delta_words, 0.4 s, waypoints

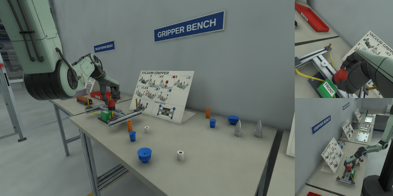R -236 224 832, -1 100 1, 51 0 86, 37, tips 19 28 149, 31 84 150, 8 83 150, -13 51 68. Base. Camera 1193, -2 26 97, 100 7 0

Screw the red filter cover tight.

R right 0 cw 30 tipright 1 close 14t501511498i499496499m500496499r500499501 B500500500
